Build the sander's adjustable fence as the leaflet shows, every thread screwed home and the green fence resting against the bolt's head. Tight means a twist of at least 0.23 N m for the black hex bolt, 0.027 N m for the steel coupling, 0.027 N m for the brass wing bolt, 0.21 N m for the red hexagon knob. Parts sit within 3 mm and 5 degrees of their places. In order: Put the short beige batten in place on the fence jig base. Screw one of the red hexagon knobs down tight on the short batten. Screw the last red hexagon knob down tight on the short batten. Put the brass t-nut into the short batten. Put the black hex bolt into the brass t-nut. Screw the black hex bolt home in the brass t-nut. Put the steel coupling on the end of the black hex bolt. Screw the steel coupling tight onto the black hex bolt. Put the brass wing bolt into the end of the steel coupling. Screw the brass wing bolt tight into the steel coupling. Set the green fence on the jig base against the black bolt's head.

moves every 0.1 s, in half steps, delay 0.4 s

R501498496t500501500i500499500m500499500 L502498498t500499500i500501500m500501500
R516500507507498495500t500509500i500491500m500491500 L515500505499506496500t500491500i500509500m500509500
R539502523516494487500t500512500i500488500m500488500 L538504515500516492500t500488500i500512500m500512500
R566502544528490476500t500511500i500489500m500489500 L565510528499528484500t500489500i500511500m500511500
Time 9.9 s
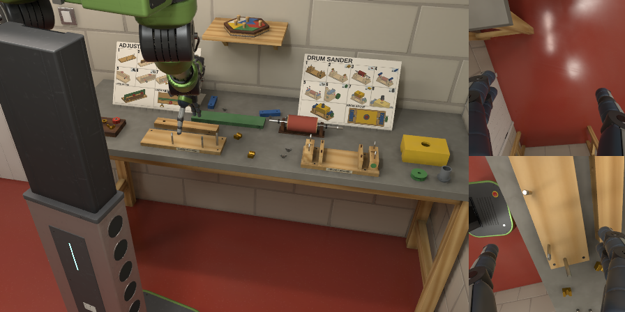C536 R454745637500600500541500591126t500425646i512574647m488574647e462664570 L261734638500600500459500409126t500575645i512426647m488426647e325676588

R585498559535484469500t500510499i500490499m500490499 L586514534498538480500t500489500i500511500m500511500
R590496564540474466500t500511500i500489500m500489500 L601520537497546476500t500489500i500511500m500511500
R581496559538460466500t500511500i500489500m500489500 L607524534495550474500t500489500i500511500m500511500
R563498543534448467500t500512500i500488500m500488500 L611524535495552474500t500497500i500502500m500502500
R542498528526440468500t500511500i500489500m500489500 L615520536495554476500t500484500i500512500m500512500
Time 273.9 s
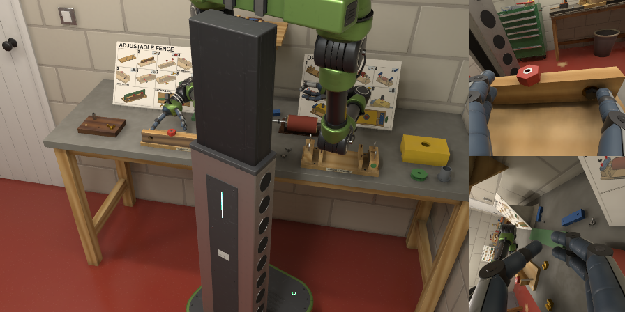C536 R574728669430540559559579517012t500485645i512514647m488514646e585715562 L430759648490529405405525517126t500576645i512426647m488426647e478717618

L506514493t500497501
L508512492t500496501
L508512492t500496502
L510508494
L512506493t500496502
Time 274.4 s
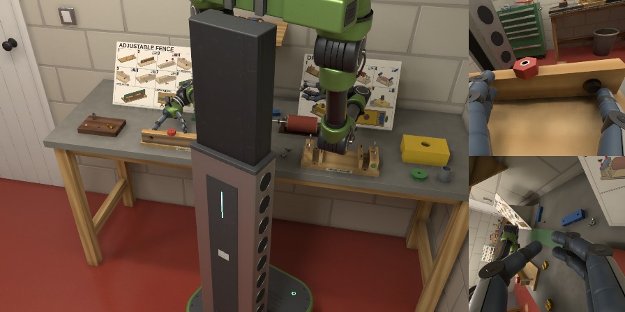C536 R574728669430540559559579517012t500485645i512514647m488514646e585715562 L431763648490529405405525518126t500577645i512426647m488426647e478717619

L515502494
L515500494
L516496496
L514494496
L514490496t500499500
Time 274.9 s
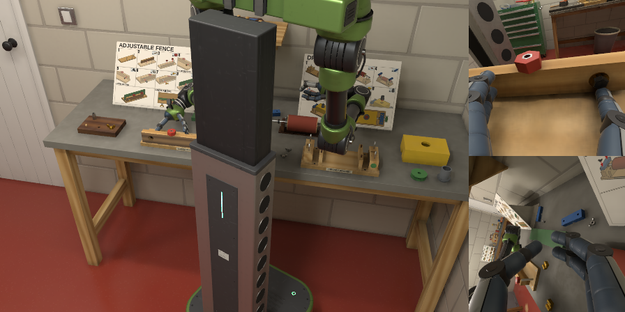C536 R574728669430540559559579517012t500485645i512514647m488514646e585715562 L432765647490529405405525517126t500575646i512426647m488426647e478717618

L513490495
L509488496t500501500
L505486496t500502499
L501484497t500502499
L501484497t500503499
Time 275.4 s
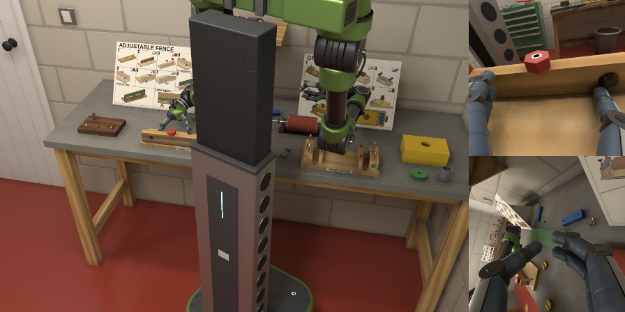C536 R574728669430540559559579517012t500485645i512514647m488514646e585715562 L435764647490529405405525517126t500572647i512426647m488426647e479718617

L498484496
L498482496t500505498
L495482498t500505498
L493484499t500506497
L491484499
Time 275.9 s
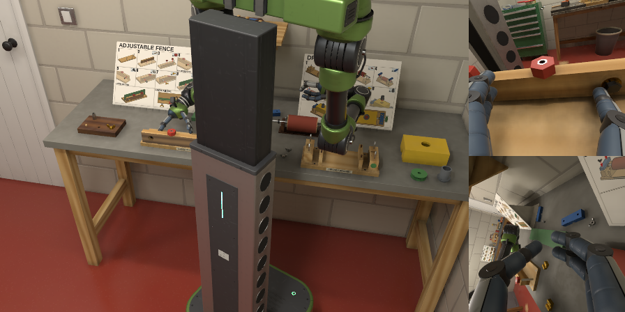C536 R574728669430540559559579517012t500485645i512514647m488514646e585715562 L437762647491529405405526517126t500572647i512426647m488426647e480718616

L491484499t500506497
L489484500
L487488501t500507497
L484492502t500508497
L482496503
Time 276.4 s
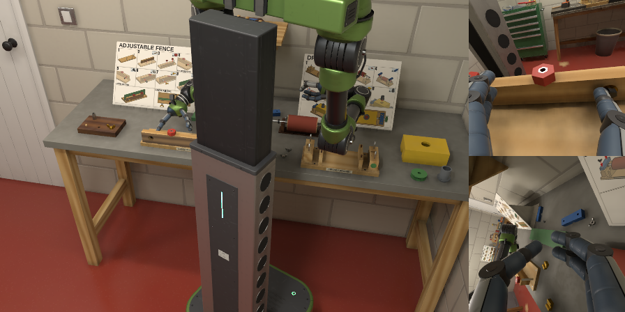C536 R574728669430540559559579517012t500485645i512514647m488514646e585715562 L436759646491529405405526517126t500573646i512426647m488426647e480718615

L480498504t500508496
L482502503t500505497
L488504503t500498501
L492506501t500495502
L494508500
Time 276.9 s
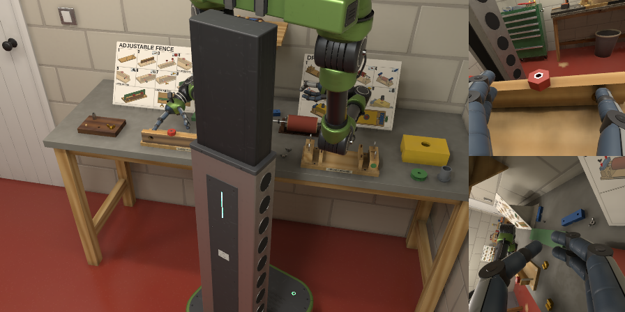C536 R574728668430540559559579517012t500485645i512514647m488514646e585715562 L433757647491529405405525517126t500578645i512426647m488426647e479718616

L494510500t500497501
L496512500
L497514499
L498514496
L498514496t500500501
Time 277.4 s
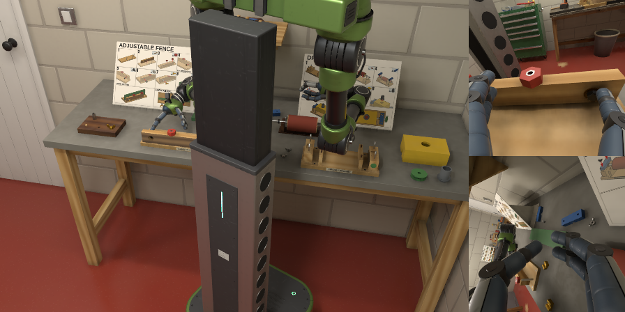C536 R574728669430540559559579517012t500485645i512514647m488514646e585715562 L431758648491529405405525517126t500576645i512426647m488426647e478717617

L502514495
L504514494t500499501
L507514495t500498501
L508514494t500497501
L510512494
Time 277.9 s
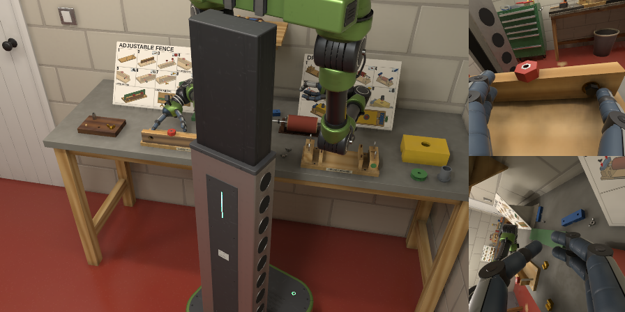C536 R574728669430540559559579517012t500485645i512514647m488514646e585715562 L430761648490529405405525517126t500577645i512426647m488426647e478717619

L512510493t500497501
L512506493t500497501
L513504495
L513502495
L513498495
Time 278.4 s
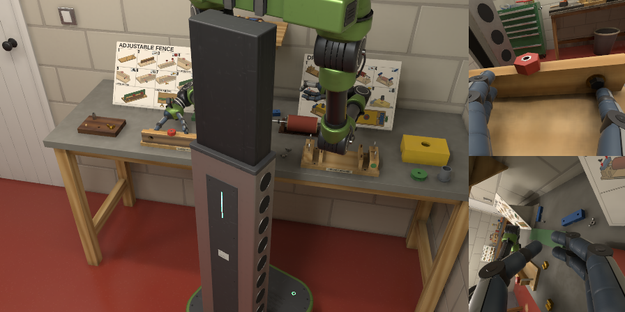C536 R574728669430540559559579517012t500485645i512514647m488514646e585715562 L432764648490529405405525517126t500576645i512426647m488426647e478717619

L513492495
L513488495
L511488495
L507488497t500501499
L503486497
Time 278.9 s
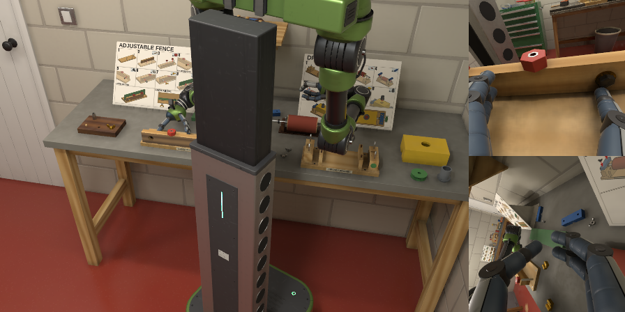C536 R574728669430540559559579517012t500485645i512514647m488514646e585715562 L434765647490529405405525517126t500574646i512426647m488426647e479717618

L501482497
L498480496t500501500
L501500497501500502500
L498506496t500505499
Lt500506498
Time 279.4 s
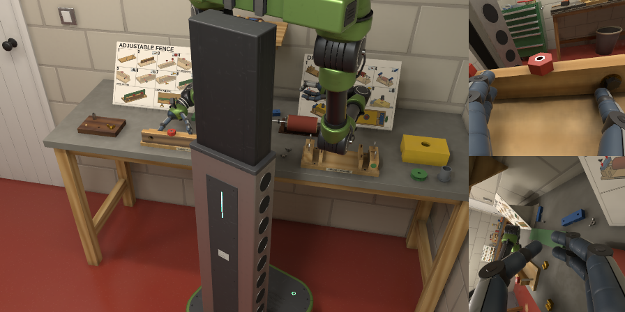C536 R574728669430540559559579517012t500485645i512514647m488514646e585715562 L436763647491529405405527517126t500574646i512426647m488426647e479718616

Lt500503499
hold
hold
L502498510500500504500
L502498521t500503498
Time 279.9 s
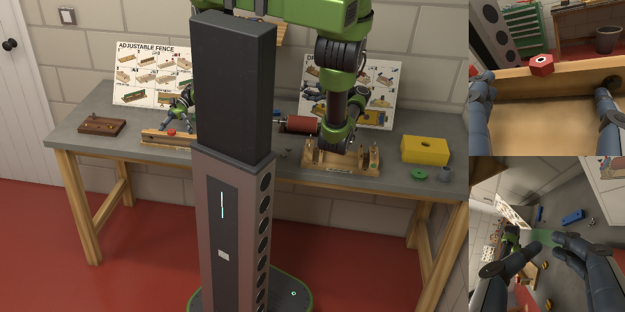C536 R574728668430540559559579517012t500485645i512514647m488514646e585715562 L436763647491529405405527517126t500574646i512426647m488426647e479718616

L502498521
Lt500500499
Lt500499501
L501498497
Lt500499501
